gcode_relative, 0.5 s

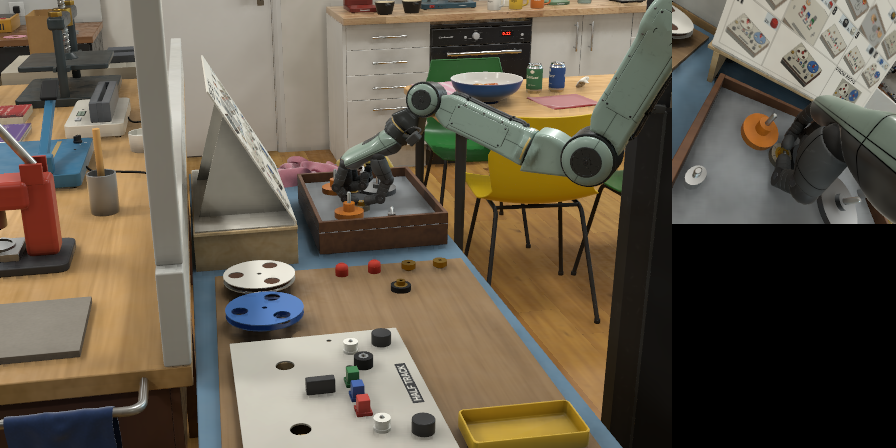R 120 -621 57, 1 -5 -100, 26 -97 5, 1, tips 23 40 128, 25 69 130, 8 52 80, -13 49 71. Base. Camera 1725 138 656, -84 -43 -34, -45 89 -2

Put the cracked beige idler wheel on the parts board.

G91 G1 X-0.1 Y0.4 Z9.3 A0.0 B0.0 C0.0 S0.0
M100 (middle) 0.0 1.1 -3.3
M100 (ring) 0.0 2.3 -3.2
